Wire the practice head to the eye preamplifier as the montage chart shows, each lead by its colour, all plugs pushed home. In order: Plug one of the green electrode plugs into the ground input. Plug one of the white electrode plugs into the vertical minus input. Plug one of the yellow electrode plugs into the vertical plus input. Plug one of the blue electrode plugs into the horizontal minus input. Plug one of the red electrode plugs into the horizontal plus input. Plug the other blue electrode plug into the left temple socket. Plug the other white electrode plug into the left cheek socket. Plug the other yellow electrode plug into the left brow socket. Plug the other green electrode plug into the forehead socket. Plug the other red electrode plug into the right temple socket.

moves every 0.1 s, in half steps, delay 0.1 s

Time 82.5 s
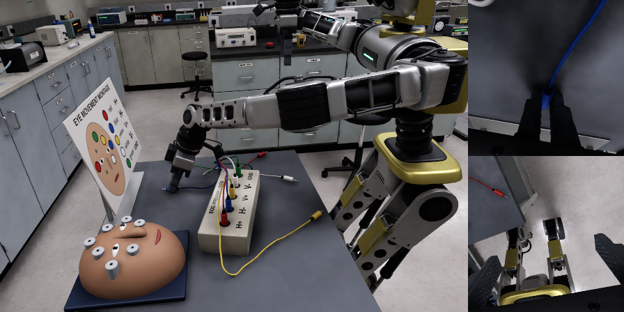C529 R535555501500600500506500600110e546530565 L451621429458591498505500400011e526550385

L500462500511488503500
L498448490526470508500
L498446479540456510500
L496448466548450507500
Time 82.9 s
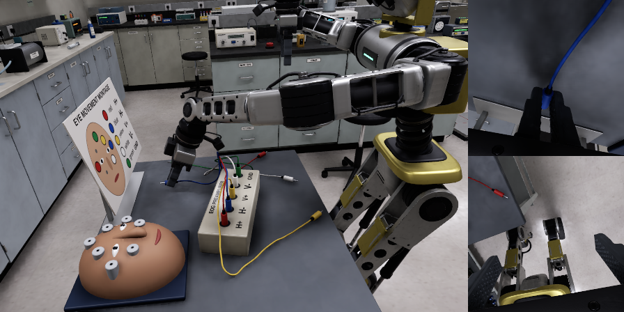C529 R535555501500600500506500600110e546530565 L451614428455589502516510402011e528547381

L495454459552448506500
L492460454554448504500
L490464449552450503500
L489466445555452500500
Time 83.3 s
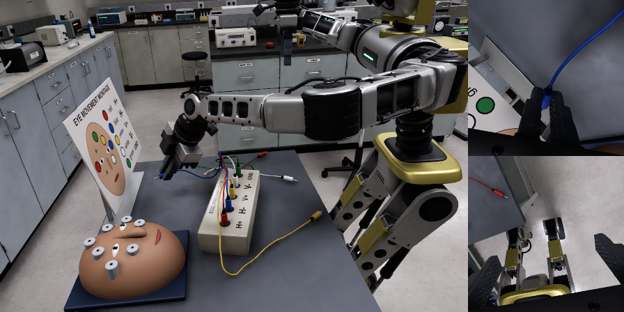C529 R535555501500600500506500600110e546530565 L449603419446583518552549430011e537547364

L489470445555454497500
L489472445556456496500
L487472444558456494500
L489474442559458490500
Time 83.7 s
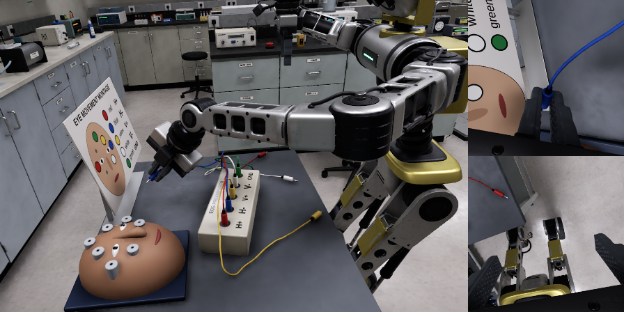C529 R535555501500600500506500600110e546530565 L447596407440574531570567477011e545550355

L489476445561460488500
L487476444560462486500e524508481
L487476441560464486500
L487476441560466483500
